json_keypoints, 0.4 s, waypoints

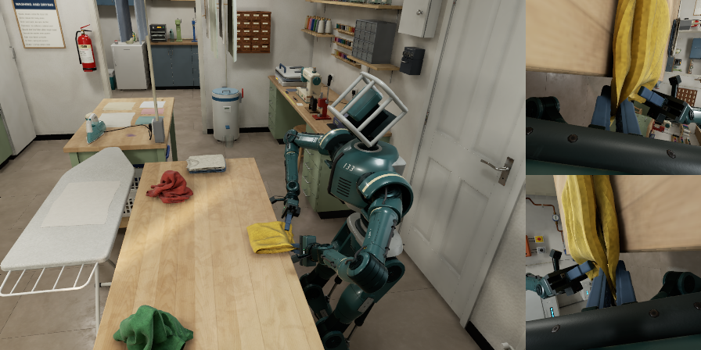R 301 -73 883, 32 83 -46, 9 -51 -86, 8. L 300 50 879, 33 -82 -47, -7 -51 85, 8. Base. Camera 639 1154 1790, -16 -88 -46, -99 17 2
{"right": {"points": [262.7, -172.6, 938.2, 299.9, -65.9, 895.5, 302.5, -80.2, 871.3]}, "left": {"points": [260.5, 148.5, 934.4, 299.1, 42.7, 890.7, 301.2, 57.2, 866.4]}, "base": [0.0, 0.0, 0.000]}

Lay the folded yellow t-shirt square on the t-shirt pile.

{"right": {"points": [263.1, -173.0, 943.2, 302.9, -68.7, 897.6, 303.3, -80.8, 876.5]}, "left": {"points": [261.4, 147.2, 945.9, 302.0, 42.8, 900.8, 302.1, 56.7, 877.2]}, "base": [0.0, 0.1, 0.000]}
